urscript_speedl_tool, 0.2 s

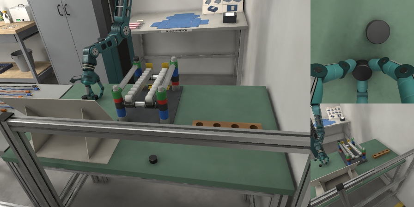R -411 647 1133, 0 100 0, 32 0 95, 23, tips 0 -20 152, 17 10 152, -17 10 152. Base. Camera 664, -6 54 84, 99 11 0

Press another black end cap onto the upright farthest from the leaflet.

speedl(in_tool([0.000, 0.000, 0.000, 0.00, 0.00, 0.00]), a=5)
rq_move(241)
set_thumb([0.000, 0.006, -0.004])
set_index([-0.007, -0.004, -0.007])
set_middle([0.006, -0.004, -0.006])
set_base([0.000, 0.000, 0.00])
